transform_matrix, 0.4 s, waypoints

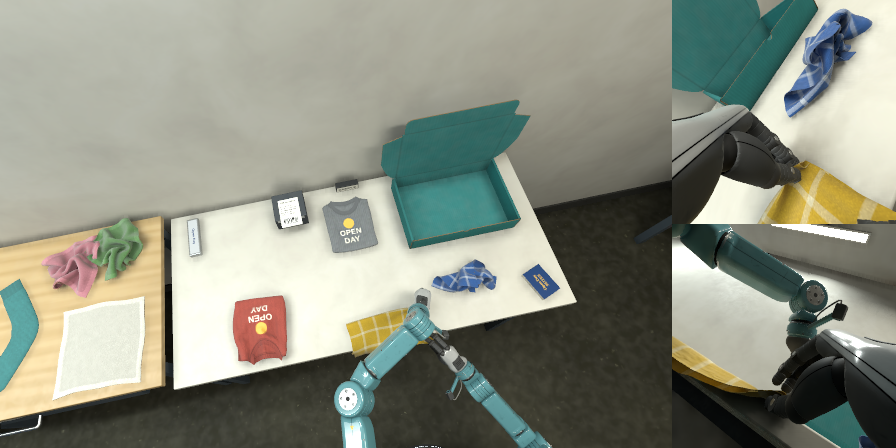R 596 -43 14, 80 52 -31, 26 16 95, 14, tips 15 32 124, 21 61 125, 4 61 125. L 702 -48 24, 0 0 -100, -91 41 0, 0, tips 14 -38 126, 21 -50 125, 5 -49 126. Base. Camera 441 221 1344, 43 -3 -90, -18 -98 -5
right matrix: -0.542 0.262 0.799 0.596 0.841 0.165 0.516 -0.043 0.004 0.951 -0.310 0.014; gripper: 0.014; thumb: 0.015 0.032 0.124; index: 0.021 0.061 0.125; middle: 0.004 0.061 0.125
left matrix: -0.412 -0.911 0.001 0.702 -0.911 0.412 0.001 -0.048 -0.001 0.000 -1.000 0.024; gripper: 0.000; thumb: 0.014 -0.038 0.126; index: 0.021 -0.050 0.125; middle: 0.005 -0.049 0.126
base: 0.000 0.000 0.000

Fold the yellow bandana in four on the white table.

right matrix: -0.542 0.262 0.799 0.596 0.841 0.165 0.516 -0.043 0.004 0.951 -0.310 0.011; gripper: 0.005; thumb: 0.015 0.037 0.124; index: 0.021 0.057 0.125; middle: 0.004 0.056 0.125
left matrix: -0.412 -0.911 0.001 0.702 -0.911 0.412 0.001 -0.048 -0.002 0.000 -1.000 0.024; thumb: 0.016 -0.053 0.121; index: 0.020 -0.041 0.122; middle: 0.005 -0.046 0.124
